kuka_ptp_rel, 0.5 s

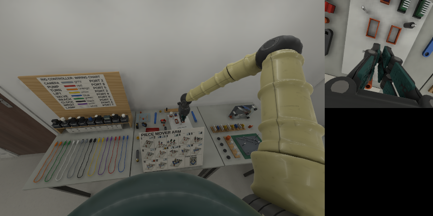R joints 115 28 26 103 -74 -37 49, 725 -236 103, 3 0 -100, 9 -100 0, 8. Torso joints 776. Base. Head -5 45. Camera 131 -8 847, 70 -6 -71, -9 -100 0

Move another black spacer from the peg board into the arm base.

PTP_REL {A1 -0.51, A2 -0.24, A3 -0.32, A4 -0.22, A5 -0.28, A6 0.61, A7 0.22}
GRIP(0.0)
